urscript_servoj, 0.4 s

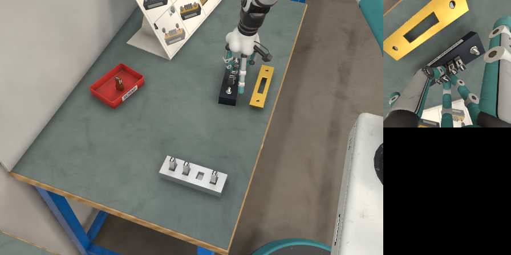R joints 49 60 83 14 34 -68, 493 -450 928, 16 3 -99, 98 11 16, 12, tips 0 -19 150, 112 -36 130, 6 9 149, -7 10 148, -112 -36 130. Torso joints 863. Base. Camera 305 443 1783, 21 -57 -80, -94 -35 0
servoj([0.8593, 1.0406, 1.4463, 0.2476, 0.5857, -1.1786])
rq_move(235)
set_thumb([0.000, -0.019, 0.150])
set_index([0.112, -0.036, 0.130])
set_middle([0.006, 0.009, 0.149])
set_ring([-0.007, 0.010, 0.148])
set_little([-0.112, -0.036, 0.130])
set_torso([0.863])
set_base([0.000, 0.000, 0.0000])

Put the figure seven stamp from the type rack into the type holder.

servoj([0.8569, 1.0411, 1.4427, 0.2467, 0.5883, -1.1751])
rq_move(255)
set_thumb([0.000, -0.006, 0.142])
set_index([0.114, -0.037, 0.128])
set_middle([0.005, 0.006, 0.147])
set_ring([-0.005, 0.007, 0.147])
set_little([-0.114, -0.036, 0.129])
set_base([0.000, 0.000, -0.0001])
